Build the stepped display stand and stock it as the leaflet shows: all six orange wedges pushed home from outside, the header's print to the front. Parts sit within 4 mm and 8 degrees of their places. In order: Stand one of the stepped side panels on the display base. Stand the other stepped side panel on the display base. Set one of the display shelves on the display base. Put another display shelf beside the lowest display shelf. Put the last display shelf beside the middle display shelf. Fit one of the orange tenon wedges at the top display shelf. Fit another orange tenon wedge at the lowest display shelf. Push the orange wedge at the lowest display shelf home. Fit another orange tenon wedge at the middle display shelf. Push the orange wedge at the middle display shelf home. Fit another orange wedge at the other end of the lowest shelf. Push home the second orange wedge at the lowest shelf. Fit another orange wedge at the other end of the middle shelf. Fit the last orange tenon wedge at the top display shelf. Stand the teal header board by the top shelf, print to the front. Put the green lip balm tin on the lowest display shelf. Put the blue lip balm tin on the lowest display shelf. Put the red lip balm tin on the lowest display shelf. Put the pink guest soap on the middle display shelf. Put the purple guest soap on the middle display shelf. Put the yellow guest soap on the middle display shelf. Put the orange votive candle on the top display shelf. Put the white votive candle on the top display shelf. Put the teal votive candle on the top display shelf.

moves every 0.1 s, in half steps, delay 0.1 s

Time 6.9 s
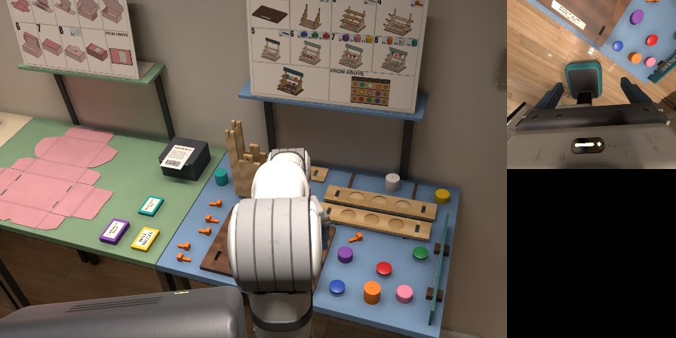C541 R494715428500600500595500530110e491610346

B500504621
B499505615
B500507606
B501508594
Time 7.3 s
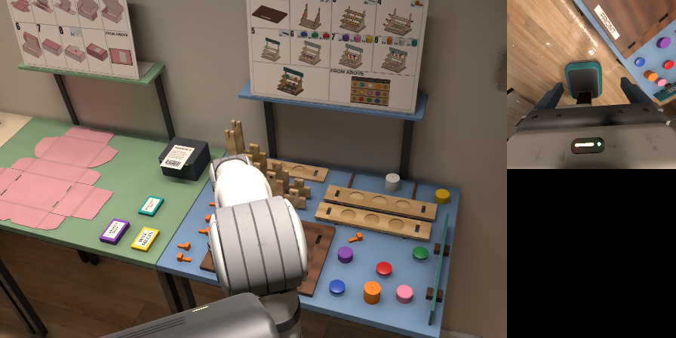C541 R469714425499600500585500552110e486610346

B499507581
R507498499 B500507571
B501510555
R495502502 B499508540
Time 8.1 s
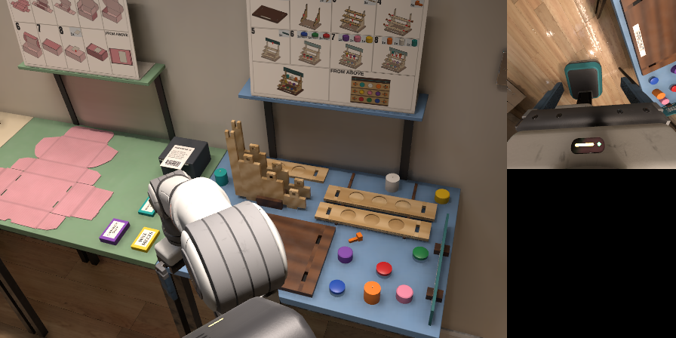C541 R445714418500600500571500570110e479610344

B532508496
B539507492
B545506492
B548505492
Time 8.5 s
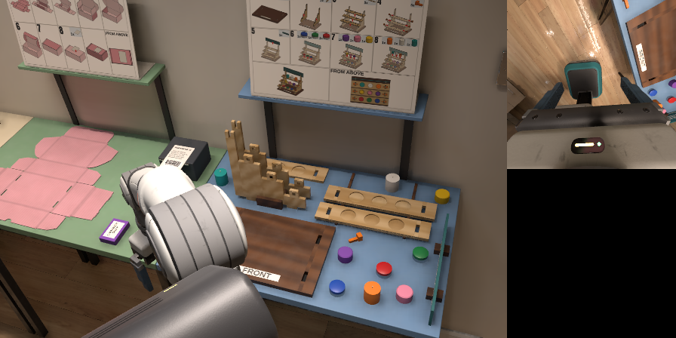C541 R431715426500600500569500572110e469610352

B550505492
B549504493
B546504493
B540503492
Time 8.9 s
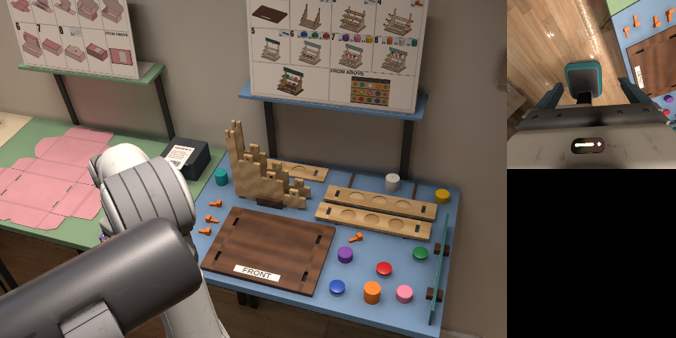C541 R414715439500600500567500574110e454610365

B532503491
R501498498 B523504490
B514504490
B505504488
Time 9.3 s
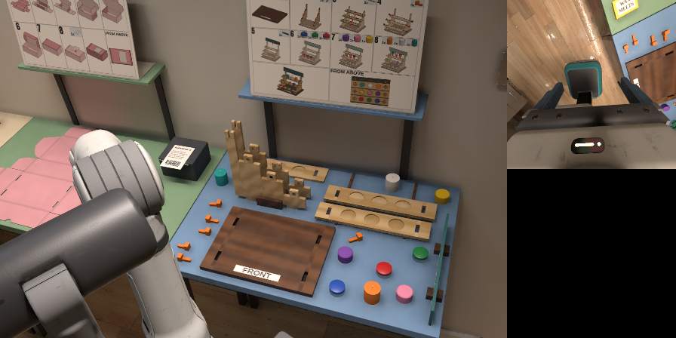C541 R404715447500600500567500574110e443610375

B500504481
B498503471
R502500501 B498503460
B498503446
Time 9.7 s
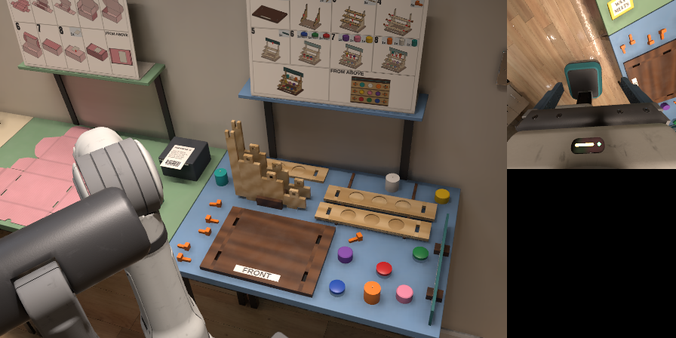C541 R407714449500600500569500572110e442610376

B498503431
R502500501 B499502417
B499502405
R502500501 B499502396
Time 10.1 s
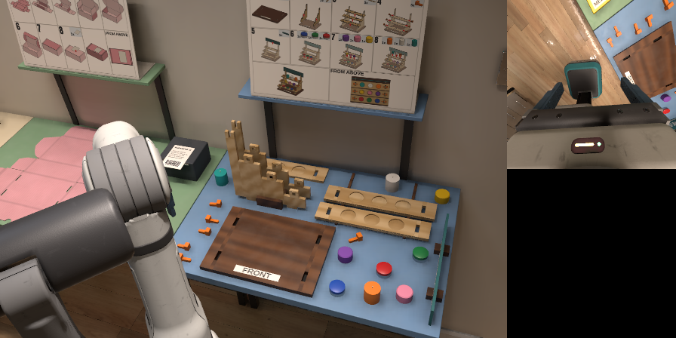C541 R420715455500600500578500562110e445610378

B500501387
R502500501500502500500 B501500382
B500500379
B499501380
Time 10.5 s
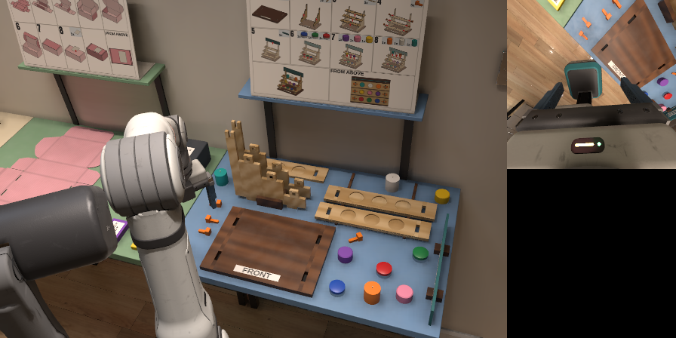C541 R442715461500600500590500543110e450610380

B501498386
B502496391
B500499397
B501497406
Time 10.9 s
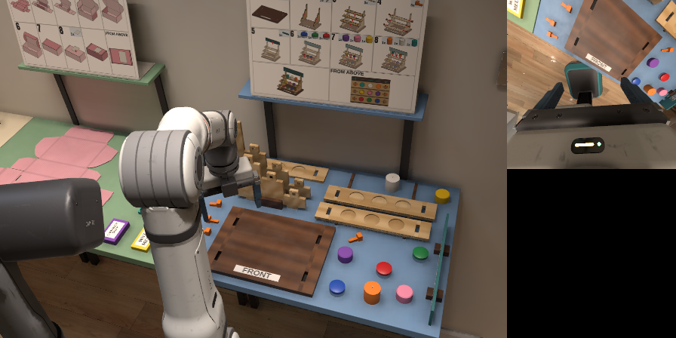C541 R466715461500600500598500522110e455610381

B503494424
B502496437
R494496495 B501496450
R496498498 B501494468
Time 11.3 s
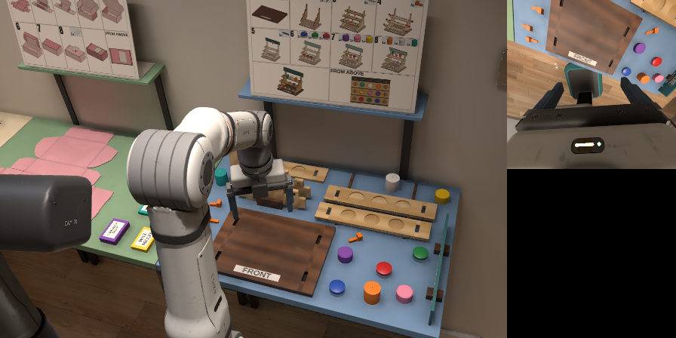C541 R482714458500600500600500506110e459610381

R502502505500498500500
R496498498
R496498498
hold
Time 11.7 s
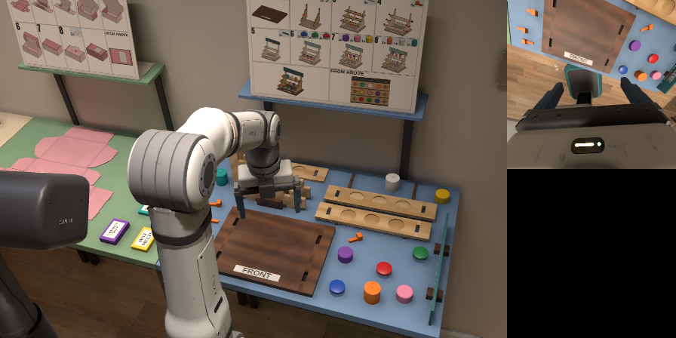C541 R485714458500600501600500504110e460610381

hold
hold
hold
hold
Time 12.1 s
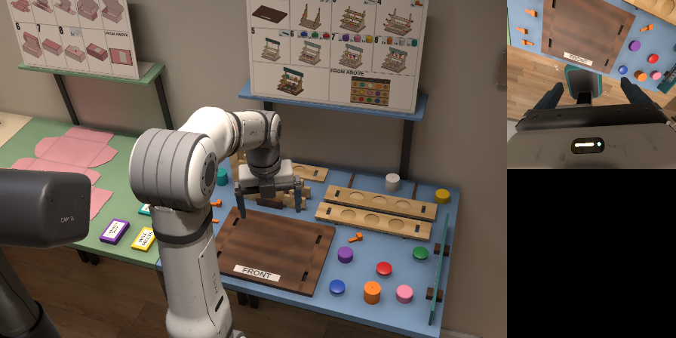C541 R485714458500600501600500503110e460610381

R499500502500498500460 B500500500
R501496507500490500460
R501496522500478500460
R498498552500464500460
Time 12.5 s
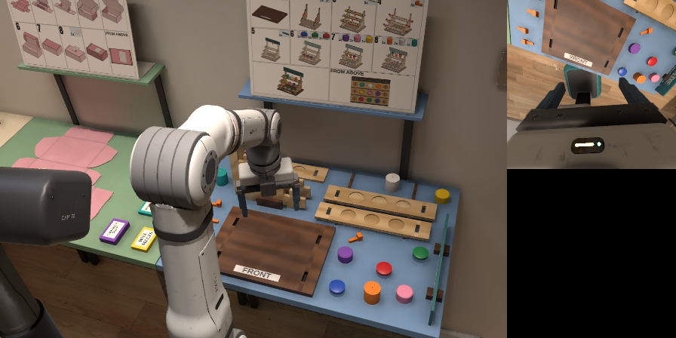C541 R485714460500600501600500508099e460610382

R496504580500454500460
R497514607500452500460
R498520616500454500460
R498526616500454500460
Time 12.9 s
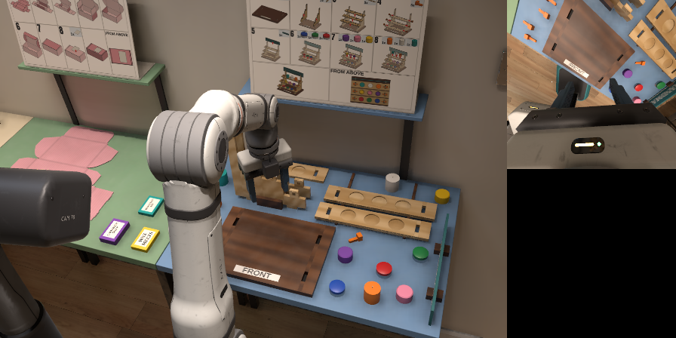C541 R485715477500600500593500538063e463613394

R497532613500452500500
R498542609502452501500
R500550606502452501500
R499560603502454501500
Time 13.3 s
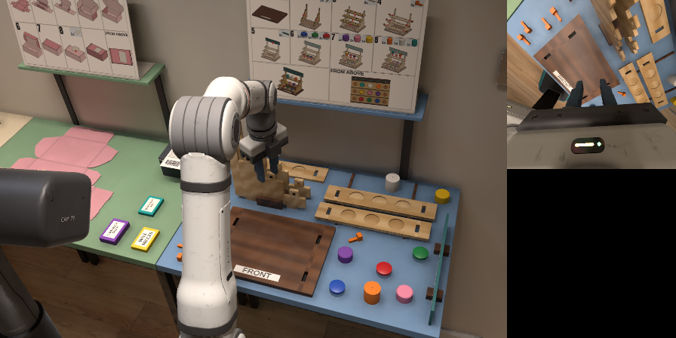C541 R484723499499600500575501566027e466621415

R498564600502454501500
R496562591502454501500
R497556578502456501500
R499540550503464499500
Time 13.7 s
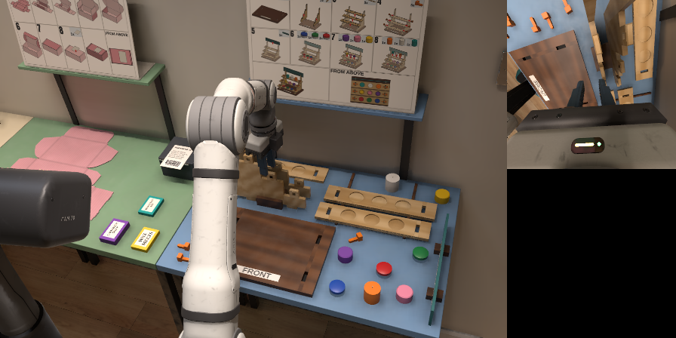C541 R483735518499600499550501586027e469634434

R499524526503476499500
R501508507503488499500
R501502503500496500500
hold
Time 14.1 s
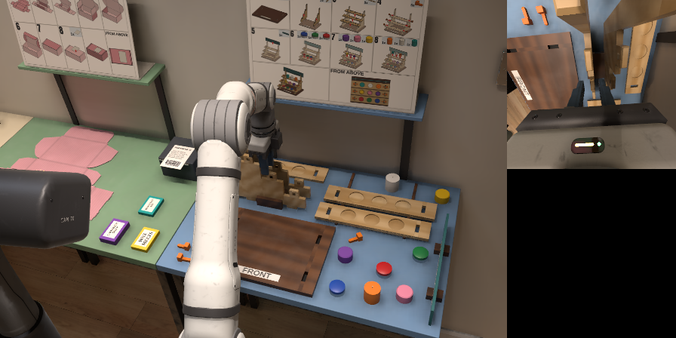C541 R483739523499600500537500593027e469640441

R500500500
hold
hold
hold
R490512502
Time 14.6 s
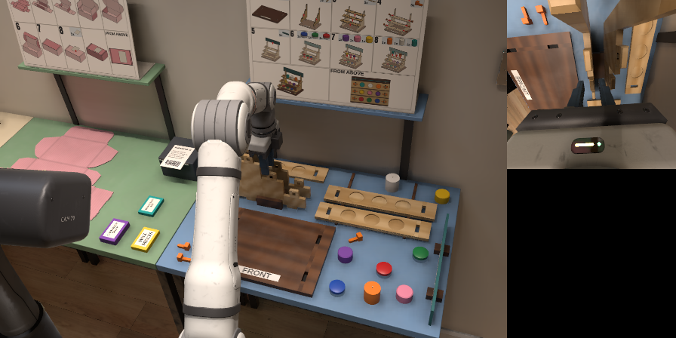C541 R483740524499600499537501593027e469640441

R481526507
R473538512
R472536513
R473530510
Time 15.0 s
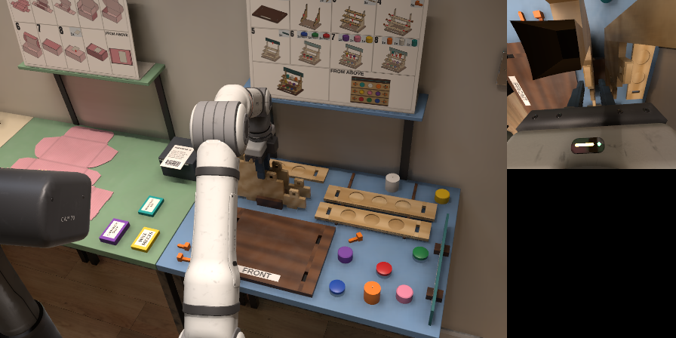C541 R480745525499600499537501593027e468642443

R481522507
R489512504
hold
hold
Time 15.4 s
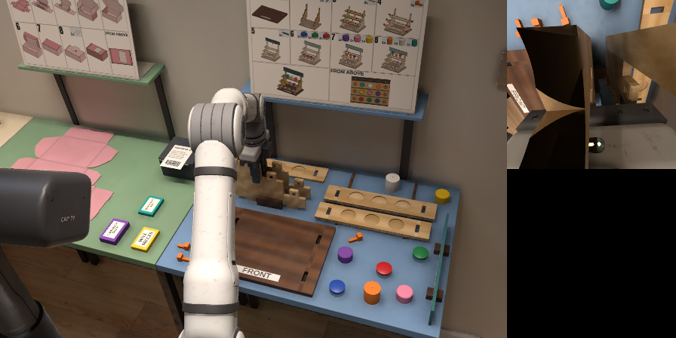C541 R476749526499600499537501593027e466645446

R500500500500500500473
hold
hold
hold
hold
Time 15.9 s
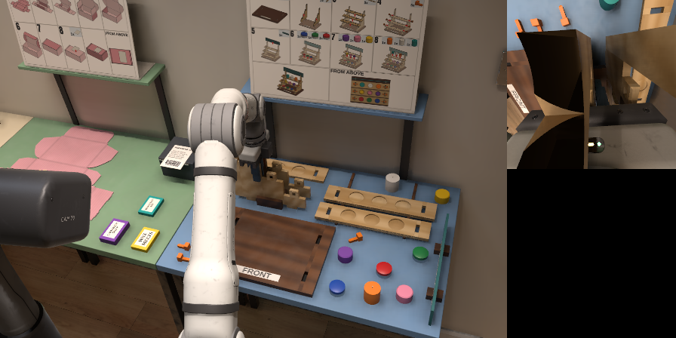C541 R476749527499600499537501593009e466645446

hold
R500496500
R500486500
R500472500
R501460498
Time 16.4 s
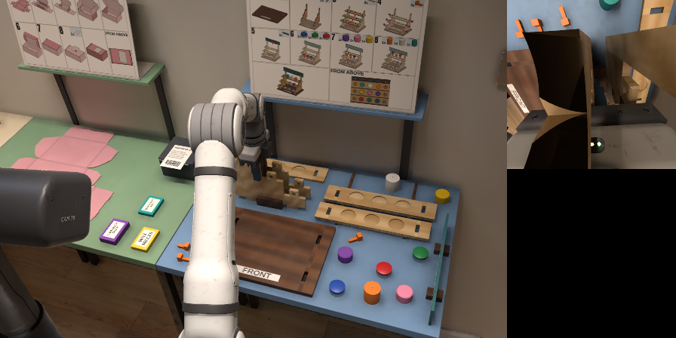C541 R476748527499600499537501593009e466645446

R501456498
R500462500
R500474500
hold
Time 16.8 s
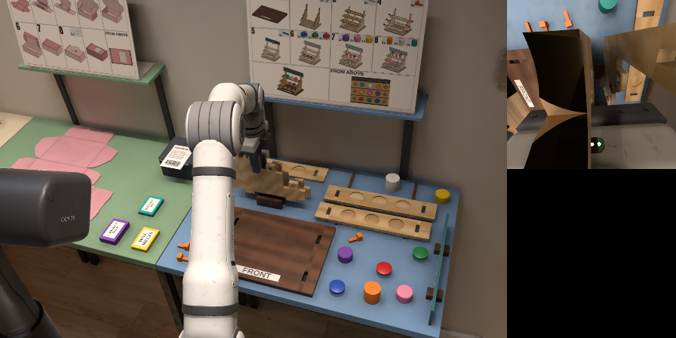C541 R476741526499600500537501593009e466642443

hold
hold
R500492500500510500500
R497486497500524500500
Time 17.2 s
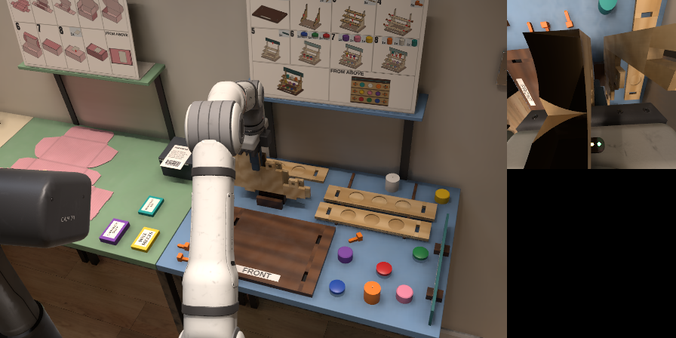C541 R476739526499600499537501593009e466641443

R493480490502538501500
R487480481500548500500
R480480471500556500500
R473482463500558500500
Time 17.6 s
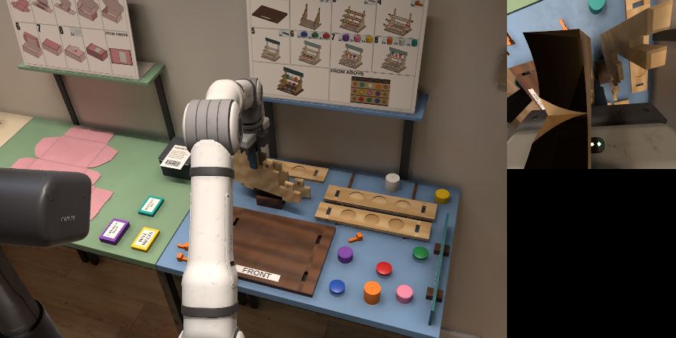C541 R475736525499600500558501582009e465639440

R466488454500558500500
R462494448500558500500
R457500445500558500500
R456506442498560499500
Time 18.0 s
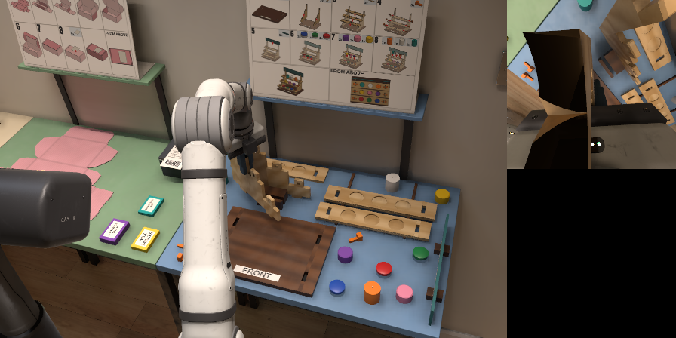C541 R469734516500600501585500552009e462632433

R458512443497560501500
R461518447499558502500
R466522454500558500500
R471526458500558500500
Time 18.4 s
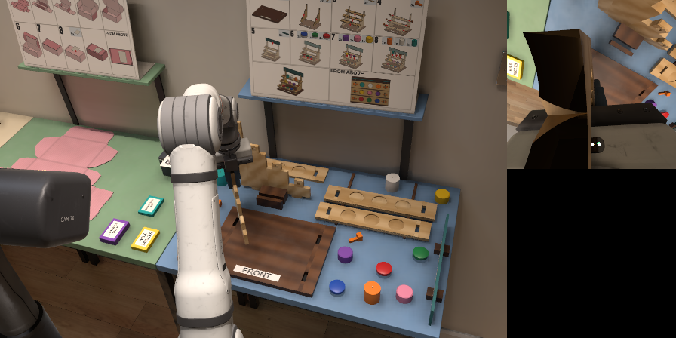C541 R461737505499600500599501513009e458627427

R480526471500556500500
R489524482500550500500
R493518490500538500500
R498512495500526500500
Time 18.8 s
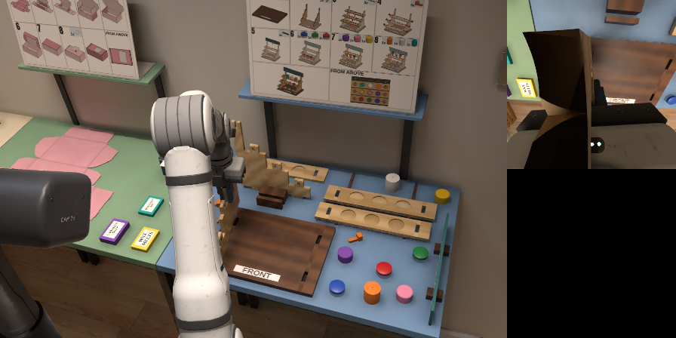C541 R456742498500600501597500475009e456626425

R501506498500514500500
hold
hold
hold
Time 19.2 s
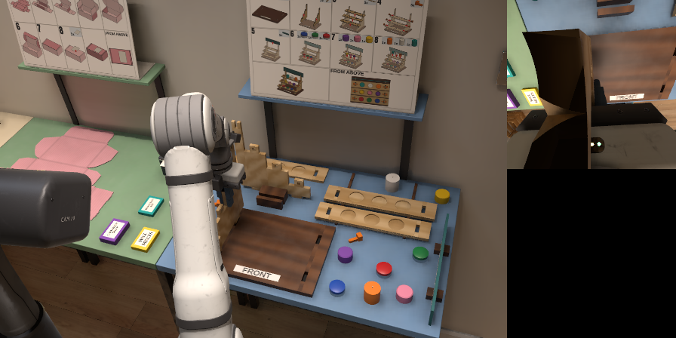C541 R456744498500600501593500463009e456626425

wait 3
R498500499
R496502500
R497510501
R500516500
R501520498
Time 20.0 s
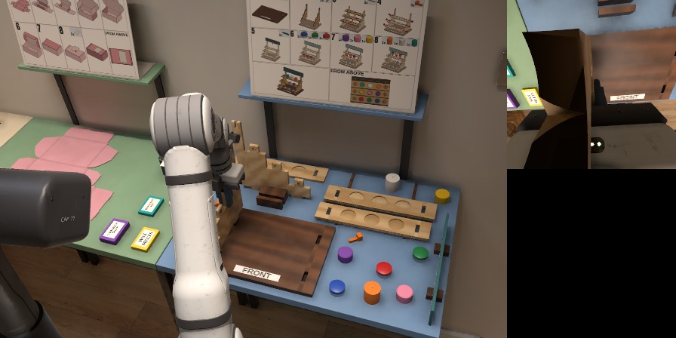C541 R455745498500600501593500463009e456627426

R500518500
R500512500
hold
hold
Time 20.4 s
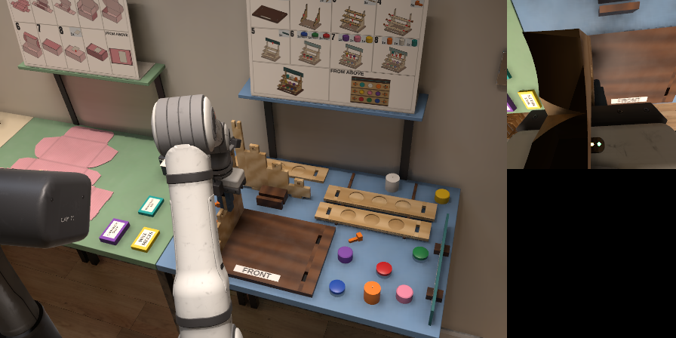C541 R455748498500600500593500463009e456628428

R500500500500500500516
hold
hold
hold
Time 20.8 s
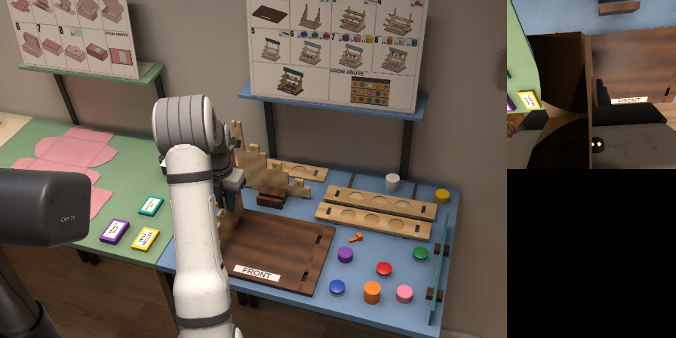C541 R455748498500600500593500463023e456628428

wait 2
R495486487
R491470476
R486454463
R485448460500496500500
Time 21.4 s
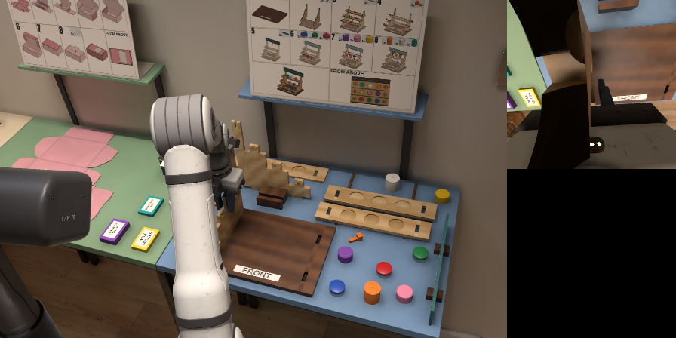C541 R455746496500600500593500463025e456626425

R494458466499478502500
R506472477497460501500
R527486490496448500500
R543492498496444500500
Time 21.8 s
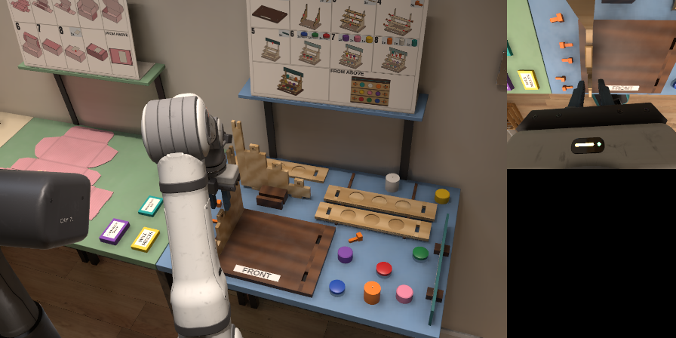C541 R453738489499600500597501476025e455621416

R560500512497444501500
R572508526500444500500
R571518542498444499500
R564524552498444499500
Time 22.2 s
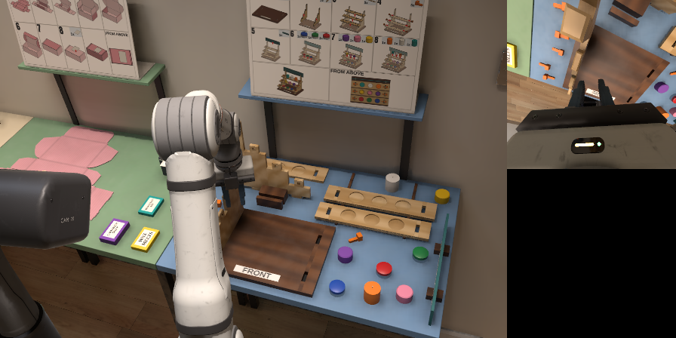C541 R464737491499600498599501515025e460622419

R556522565498444499500
R550514578501444498500
R546502592501444498500
R544494601503446499500
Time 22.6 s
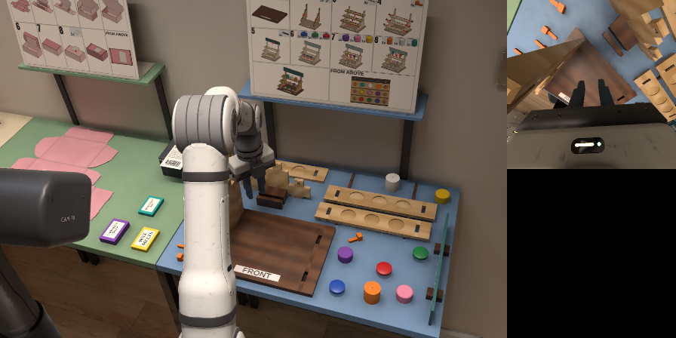C541 R476741504501600497586501552025e465630430

R542488605502446501500
R539486602504448502500
R531490585504450502500
R524496564504456502500
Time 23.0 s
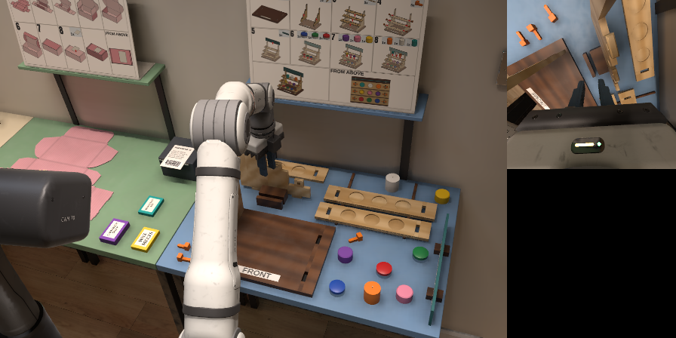C541 R484739525501600498560501580025e469641442

R513502534503466503500
R506502516503478503500
R503502503502488501500
hold
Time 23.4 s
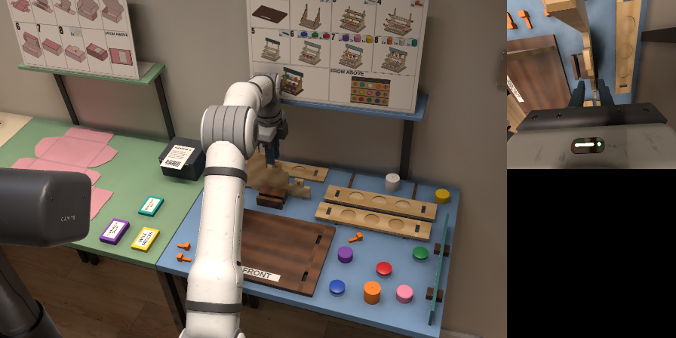C541 R488739533499600500539501592025e471648448

R498500499
hold
hold
hold
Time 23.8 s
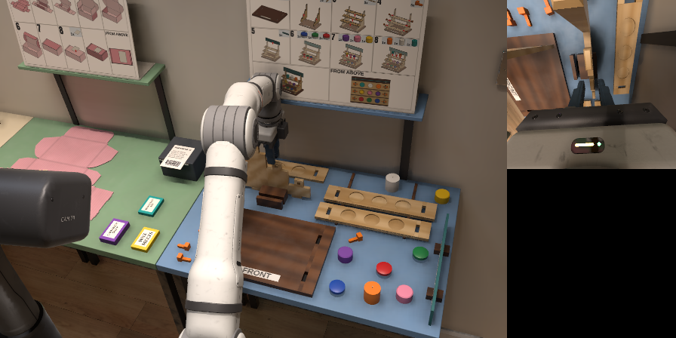C541 R488739534499600500537500593025e471648448

hold
R489512504
R479526508
R471536511
R471536511
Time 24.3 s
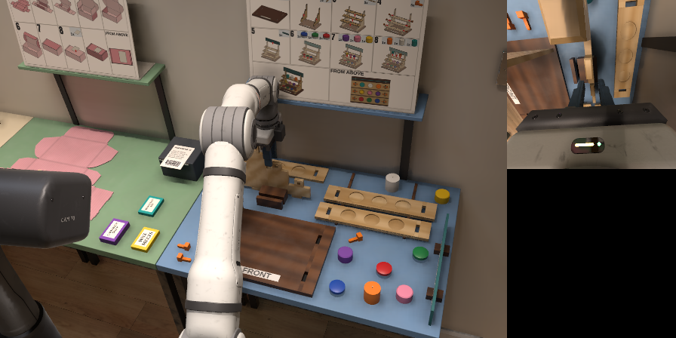C541 R485743535499600500537500593025e470649449

R476532509
R481524509
R489514504
hold
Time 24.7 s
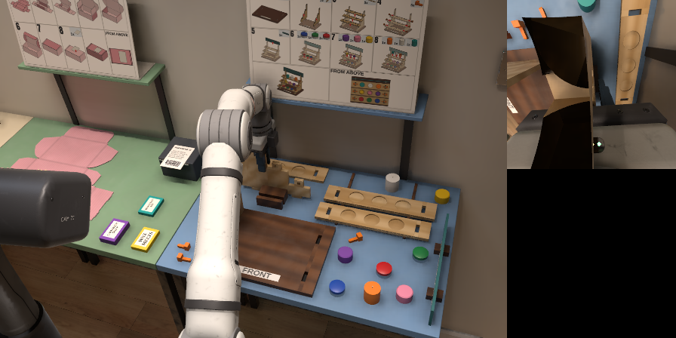C541 R480749537499600500537500593025e468653451

hold
R500498500500500500475
hold
hold
hold
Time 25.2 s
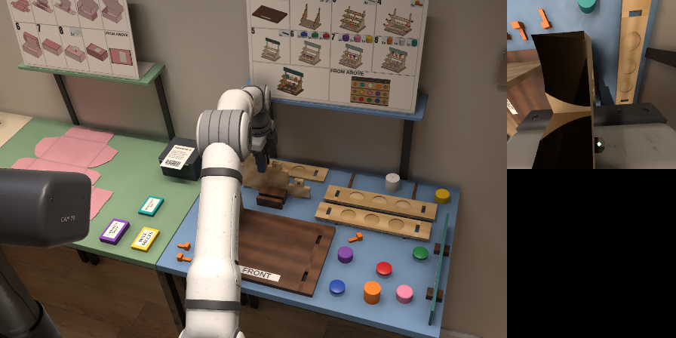C541 R480749537499600500537500593023e468653452

hold
hold
R500498500
R500486500
R500474500
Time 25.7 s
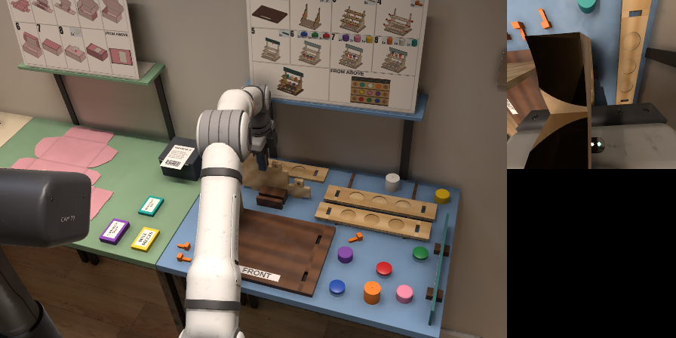C541 R480749537499600500537500593009e468653452

R501460498
R501456498
R500462500
R500474500
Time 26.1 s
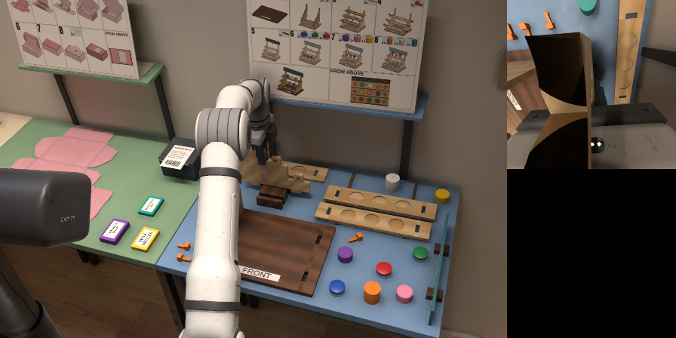C541 R480742536499600500537500593009e468651450

hold
hold
hold
R497496483500512500500
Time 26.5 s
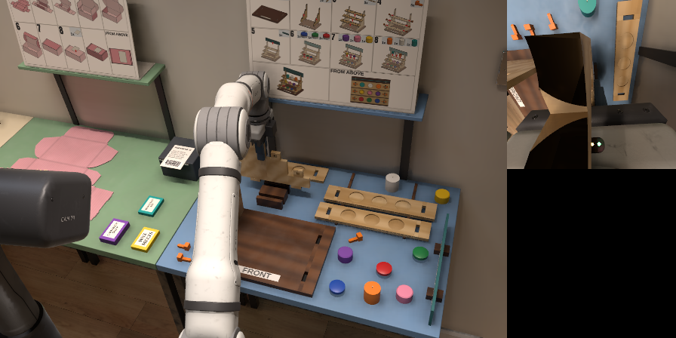C541 R480739537499600500537500593009e468650449

R495494463500524500500
R501486435500538500500
R513480418500548500500
R528480410500556500500
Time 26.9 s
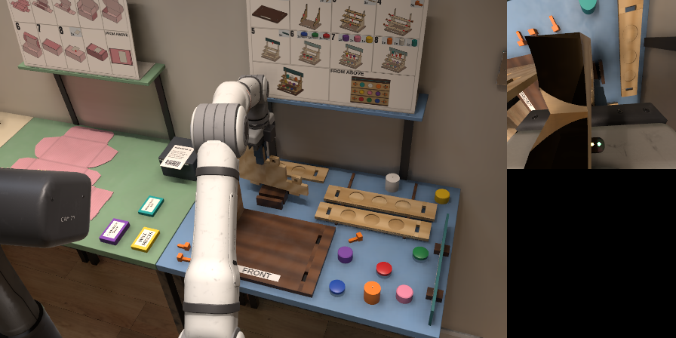C541 R480739530500600500550500586009e467644444

R538482407500558500500
R545488406497558501500
R550492406497558501500
R553498408498558499500
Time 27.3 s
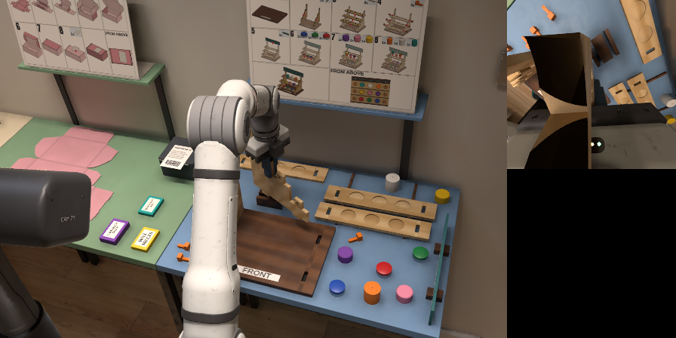C541 R487735512499600501580500560009e470632431

R555502409500558500500
R559504410500558500500
R560508413500560500500
R556516420498560499500
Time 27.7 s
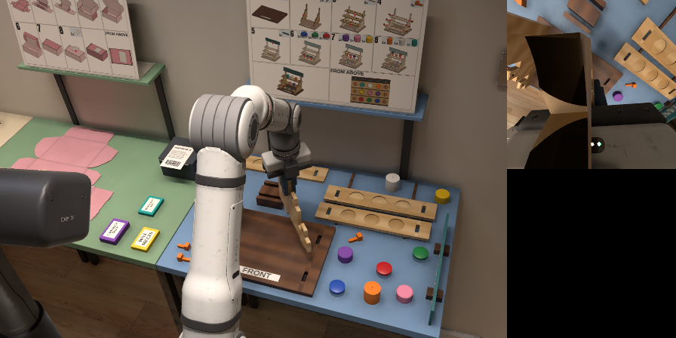C541 R498736493499600501597501523009e474625420

R549524428498558499500
R538528445498554499500
R526528462500550500500
R514522480500538500500
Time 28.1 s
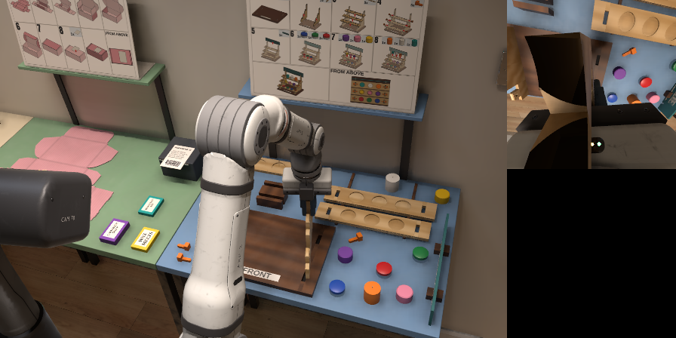C541 R508740478500600501598500482009e477622414

R506514492500526500500
R501506498
R500502500
hold
